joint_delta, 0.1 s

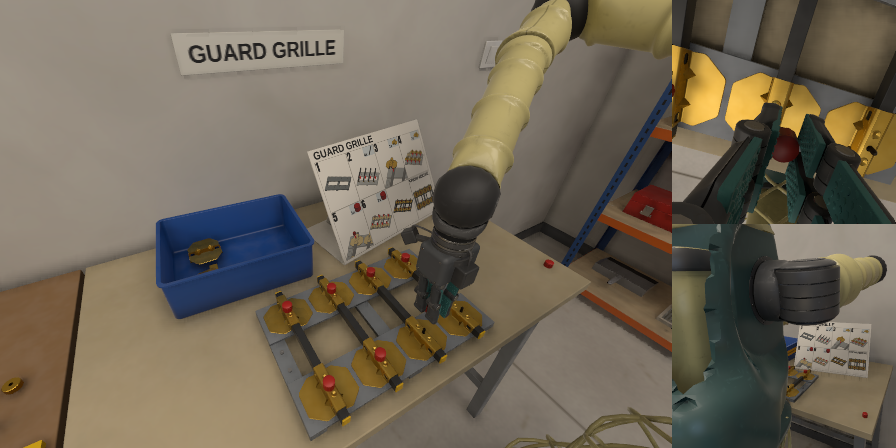R joints 96 14 61 124 79 64 -62, 461 96 107, 0 0 -100, -12 -99 0, 16. Torso joints 748. Base. Camera 276 468 555, 64 -50 -58, -60 -80 1

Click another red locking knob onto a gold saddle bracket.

R495491499497496499508484 B500500500
